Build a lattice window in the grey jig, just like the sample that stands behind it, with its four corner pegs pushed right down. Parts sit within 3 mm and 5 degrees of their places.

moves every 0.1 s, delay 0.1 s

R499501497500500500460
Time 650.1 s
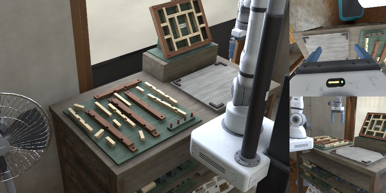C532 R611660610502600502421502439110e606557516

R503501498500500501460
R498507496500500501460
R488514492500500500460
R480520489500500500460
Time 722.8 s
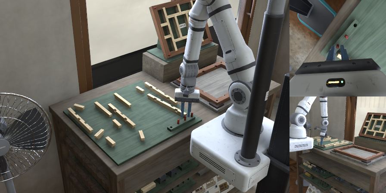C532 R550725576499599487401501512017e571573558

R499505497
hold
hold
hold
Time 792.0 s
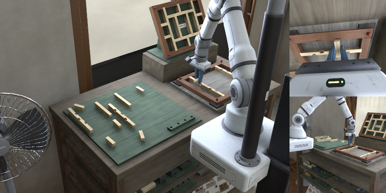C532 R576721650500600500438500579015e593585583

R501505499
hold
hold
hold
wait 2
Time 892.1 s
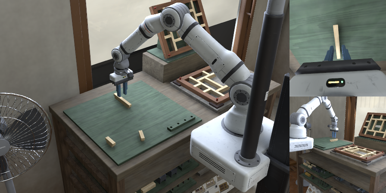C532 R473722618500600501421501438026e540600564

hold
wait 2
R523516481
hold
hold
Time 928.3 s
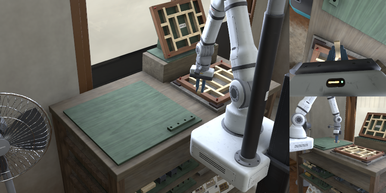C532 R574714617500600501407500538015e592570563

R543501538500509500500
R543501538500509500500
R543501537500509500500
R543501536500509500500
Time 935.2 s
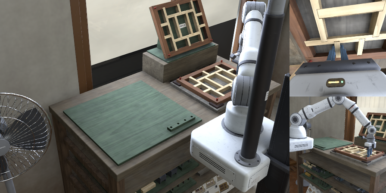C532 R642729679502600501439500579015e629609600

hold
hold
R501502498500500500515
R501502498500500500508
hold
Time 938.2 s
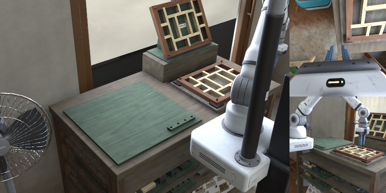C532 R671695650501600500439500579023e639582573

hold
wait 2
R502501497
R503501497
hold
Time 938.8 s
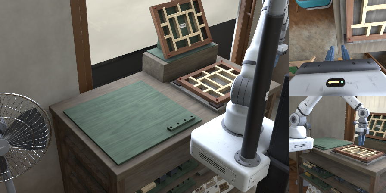C532 R671695650501600500439501579023e639582573

hold
hold
hold
hold
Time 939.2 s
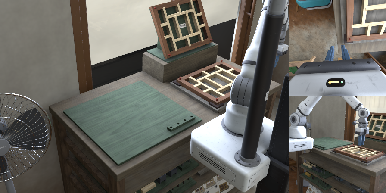C532 R671695650501600500439501579023e640582573

hold
hold
hold
hold
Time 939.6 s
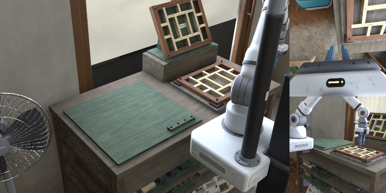C532 R671695650501600500439501579023e640582573

done
